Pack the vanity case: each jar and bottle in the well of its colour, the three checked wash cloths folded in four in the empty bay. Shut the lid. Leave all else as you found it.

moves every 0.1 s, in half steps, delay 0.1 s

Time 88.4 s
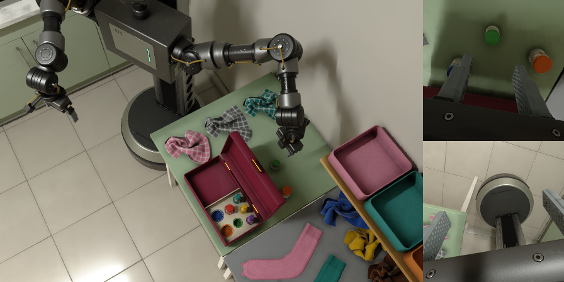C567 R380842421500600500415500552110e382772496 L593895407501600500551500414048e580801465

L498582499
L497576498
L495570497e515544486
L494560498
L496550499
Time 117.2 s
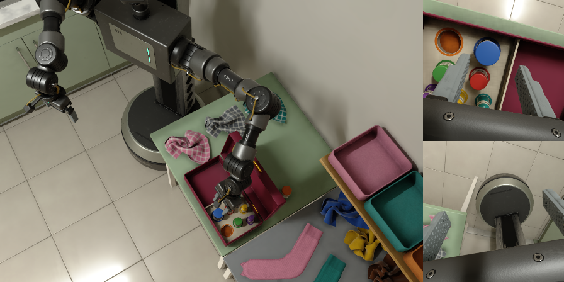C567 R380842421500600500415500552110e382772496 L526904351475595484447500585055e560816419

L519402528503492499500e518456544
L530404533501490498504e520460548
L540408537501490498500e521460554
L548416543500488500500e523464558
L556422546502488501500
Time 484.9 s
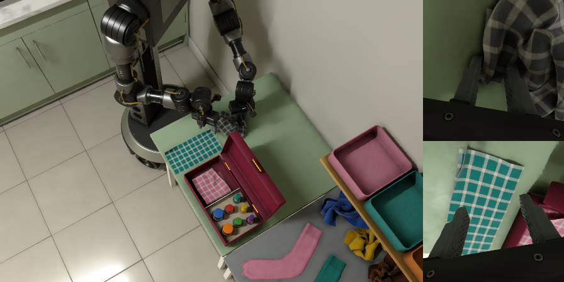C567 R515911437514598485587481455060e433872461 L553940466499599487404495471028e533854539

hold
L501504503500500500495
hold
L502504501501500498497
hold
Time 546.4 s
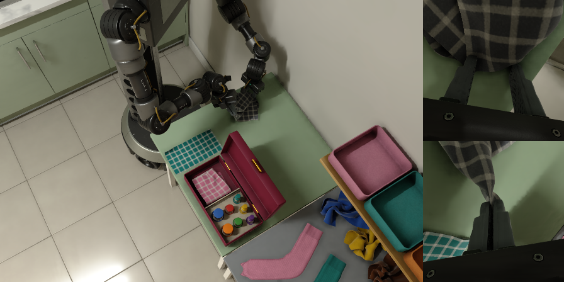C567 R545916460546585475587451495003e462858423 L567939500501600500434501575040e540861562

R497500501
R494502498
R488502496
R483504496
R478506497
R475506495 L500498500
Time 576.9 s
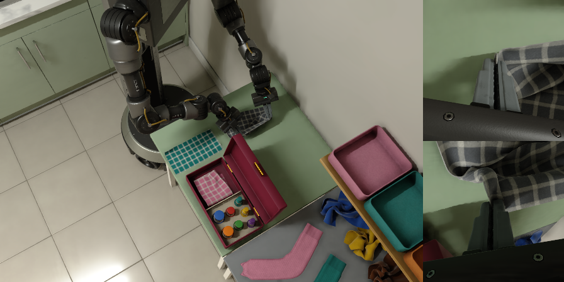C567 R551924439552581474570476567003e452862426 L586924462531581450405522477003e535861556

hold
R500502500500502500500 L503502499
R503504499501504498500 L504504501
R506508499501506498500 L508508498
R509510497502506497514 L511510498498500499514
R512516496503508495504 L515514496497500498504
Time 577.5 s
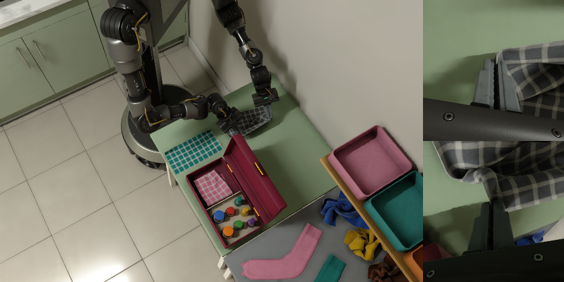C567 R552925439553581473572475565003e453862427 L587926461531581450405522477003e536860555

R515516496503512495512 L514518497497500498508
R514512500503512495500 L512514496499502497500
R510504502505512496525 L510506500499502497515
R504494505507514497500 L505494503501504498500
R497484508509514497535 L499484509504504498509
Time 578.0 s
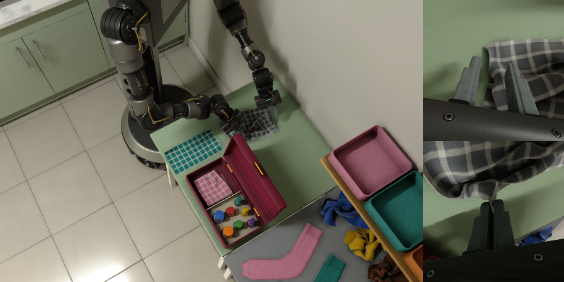C567 R555928438553580471577469556004e455863431 L591929460532579448405524478030e538859553

R492472511511514498500 L495470511506506499500
R488464514513516499516 L491464513506506499503
R488460514513516499500 L493460514507508497500
R488462514510514500500e486508512 L491462516508508498500
R490468510508512498500e489506512 L492468511506506499500
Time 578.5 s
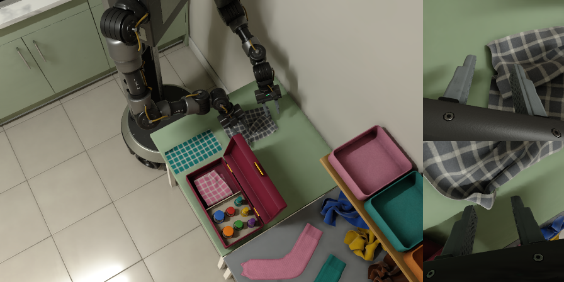C567 R553920441550582472583463542041e453865433 L589920464531581451405527485041e538860558

R492474511508510498504e494504508 L493474510506504499504
R493482507506508499500 L497482508
R497488505503506499500 L498488503503502499500
hold
hold
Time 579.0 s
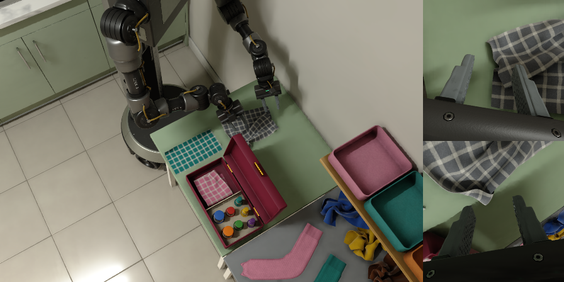C567 R551915443549583473586461534045e451865434 L588915466530583453405528489045e539861561

R500498500 L500498500
R500498500
hold
R499500502502500501500 L500502500500502500500
R496502502503502502500 L499502502503504499500
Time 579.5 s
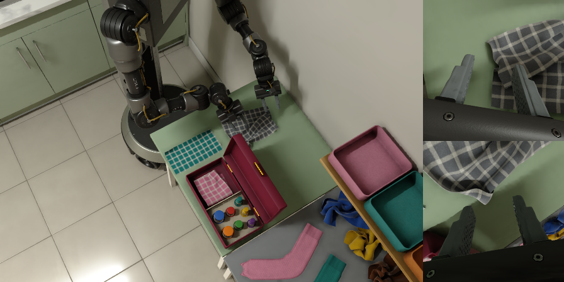C567 R551915443549583473586461534045e451865434 L588915466530583453405528489045e539861561

R493502503505508503500 L498502503506506499500
R489502505507514505500 L497504505510510500500
R485504511508518506500 L495508507514514497500
R481506514511524508500 L494510508518518495500
R478508514514526507503 L493512510521522495503
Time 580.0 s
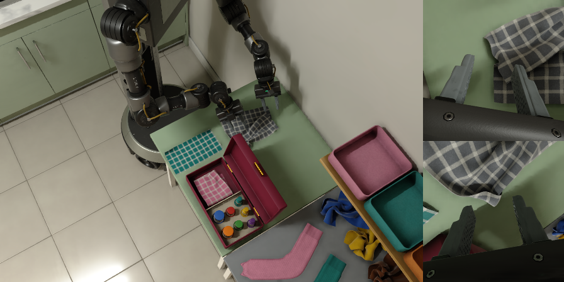C567 R549915445544586473589462524045e451866437 L587916467527586456404529498045e540860560

R476508513517528507500 L493510510522522493500
R475508515517530507500 L492512511523522492500
R475506515517530507500 L494510513521522490500
R476506517518530505500 L495512511521522490500
R477506516517530504500 L496510509520522489500
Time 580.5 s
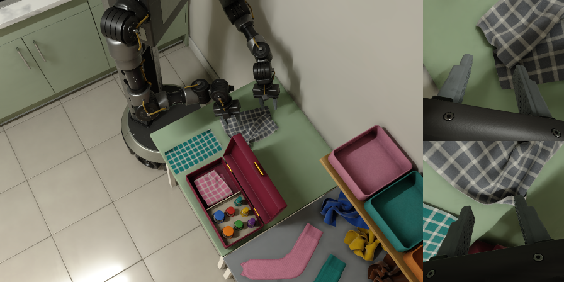C567 R543917449531592477594467493048e451869444 L585919470526591469409534525048e544857557

R479508517515532503504 L496510509517522490504
R480508515514532505500 L499512509515520493500
R481508516513532506500 L503514507512520494500
R484510516510532507500 L504514505511518495500
R484512516507532507500 L507516507509518497500
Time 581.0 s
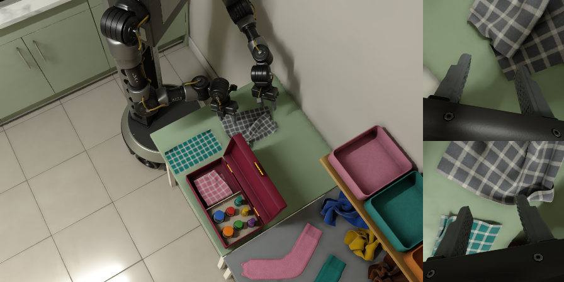C567 R537919453521596482589473462052e450870450 L585923472528593476419536545052e548854555

R485512519506532509500 L508514506508518498500
R485510519508532510500 L510516507507518500505
R485510519509532508500 L508516506507520500500
R485510519509532508504 L510516507507518497500
R485512519509532508500 L508516506507518497500
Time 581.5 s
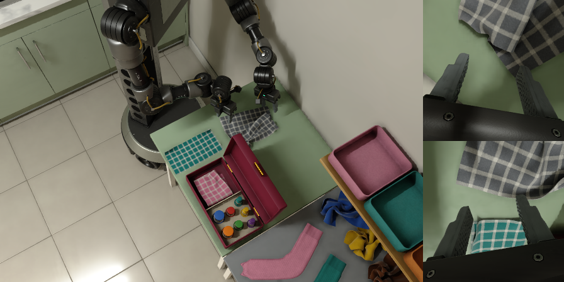C567 R533922457509598484575483437052e454870452 L587927473526594479428533561057e551851553

R489510516507528507500 L508514506506516499500
R490508515508524506500 L508510503506514499500
R493506510505518503500 L505508503504510498500
R493504507503512502500 L503506502503506499500
R497502505502506501500
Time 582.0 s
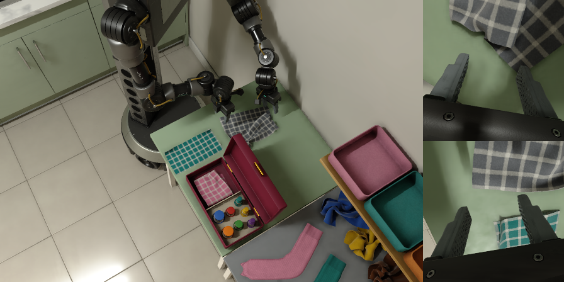C567 R531925461502599489561490421056e456870456 L589930474525595480437532570057e553849551

L500500500500502500500
L500500500
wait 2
L500500500
L498504499
L498508499
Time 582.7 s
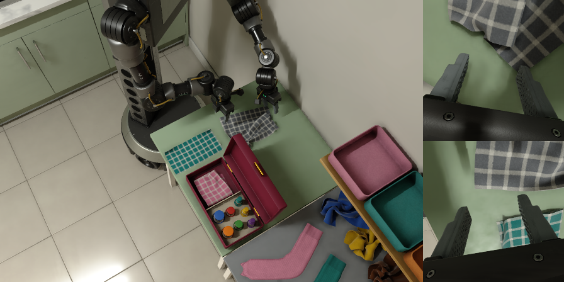C567 R531925461501599490559491420056e456870456 L589930474525595480437531571057e553848551

L497510498500502500500
L495512497
L493516495499504502500
L493518495
L495516494
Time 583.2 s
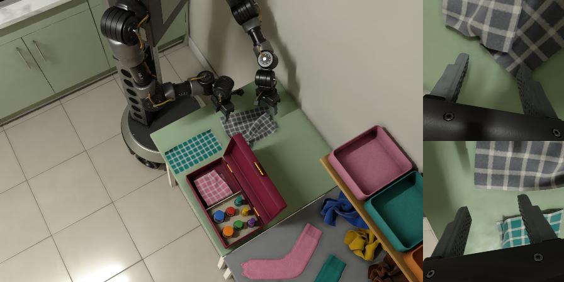C567 R531925461501599490559491420056e456870456 L589933474524595480438531572057e552848549

L495514497500502500500
L497512498500504500500
L497508498
L497506498
hold
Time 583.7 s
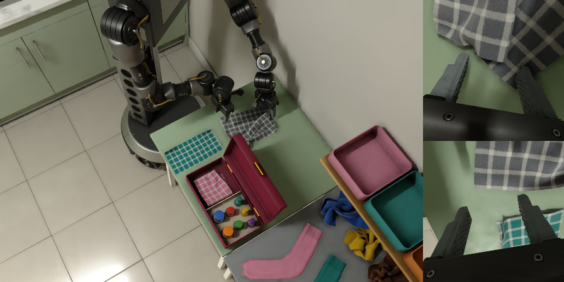C567 R531925461501599490559491420056e456870456 L588937473523595479440531574057e551848547

hold
L499502502
L495502504499500502500
L492504509501502503500
L489504512
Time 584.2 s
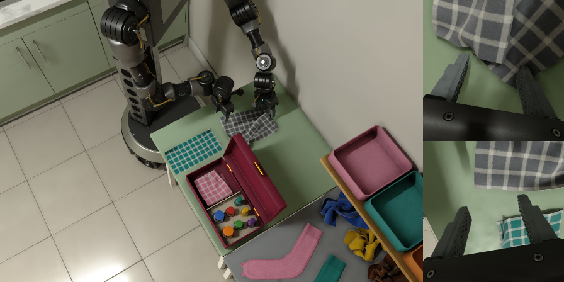C567 R531925461501599490559491420056e456870456 L587937473522595478440531574057e551848547

L486504517503502502500
L484504520504504505500
L481504521504504505500
L481504521504504505500
L481504521505504503500
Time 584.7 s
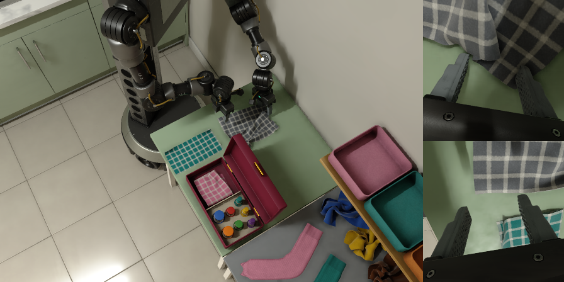C567 R531925461501599490559491420056e456870456 L583937477519596480441527576057e551850551

L481504523505504503500
L478504521504504505500
L480504522504502505500
L481504521504504505500
L480504522504504505500
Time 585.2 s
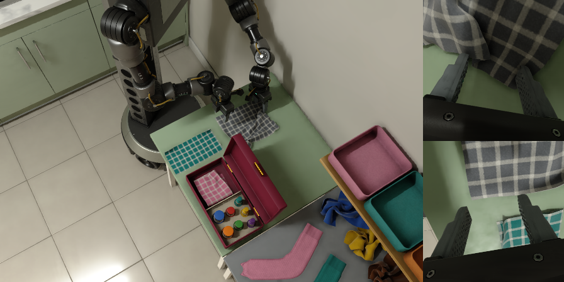C567 R531925461501599490559491420056e456870456 L578938482515597483443522579057e550852555

L481504521505504503500
L481504521505504503500
L481504521504504505500
L481504521504502505500
L485504519505502503500
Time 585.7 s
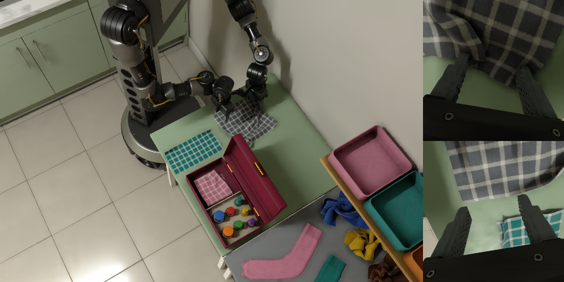C567 R530925461501599490559491420056e456870456 L573938487510598486445517581057e549854559

L488504514503502502500
L490502510
L493502507502502501500
hold
hold
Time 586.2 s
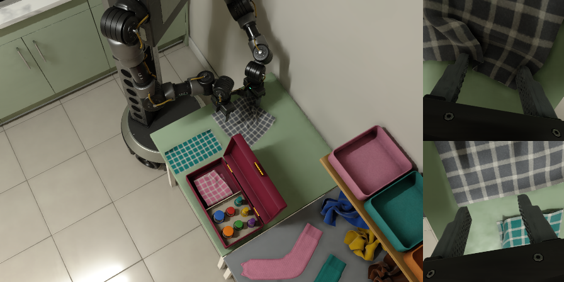C567 R530925461501599490559491420056e456870456 L570938490509599488446515583057e549855561

hold
L500504500503500502500
L502504501507500505500
L503506499511500508500
L501508498513500509500
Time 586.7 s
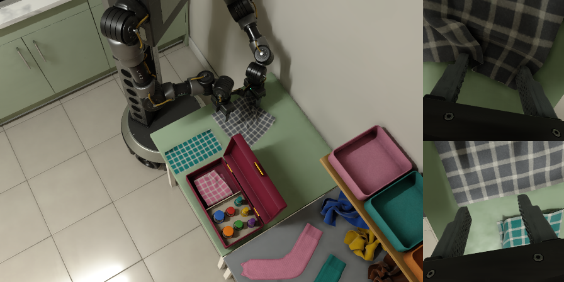C567 R530925461501599490559491420056e456870456 L570939490507599491446512583057e549854558

L500506500511500508500
L500504500508500506507
L502504497505500503500
L503502495502500501514
L503502495
